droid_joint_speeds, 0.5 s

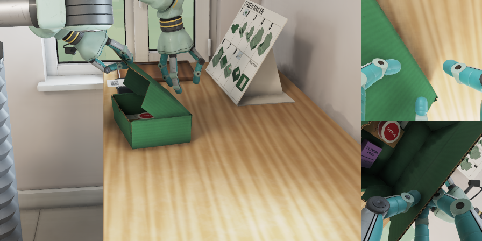R joints 96 26 -105 136 61 -105 136, 517 -40 989, 81 21 -54, 53 13 84, 0, tips 0 -10 146, 6 5 146, -5 3 146. L joints 95 -9 -111 34 131 -89 -110, 667 -32 915, 17 0 -99, 99 2 17, 63, tips 0 40 146, 34 -20 146, -34 -20 146. Torso joints 331. Base. Camera 237 -1470 1355, 27 90 -34, 96 -29 0

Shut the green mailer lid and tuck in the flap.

[-0.11, -0.03, -0.06, 0.08, -0.15, -0.26, 0.20, 1.00, 0.000, 0.000, 0.000, 0.000, 0.000, 0.000, 0.000, 0.000, 0.000, 0.00, 0.03, -0.01, 0.11, -0.03, 0.04, 0.05, 0.55, 0.000, 0.000, 0.000, 0.000, 0.000, 0.000, 0.000, 0.000, 0.000, 0.000, 0.000, 0.000, 0.000]
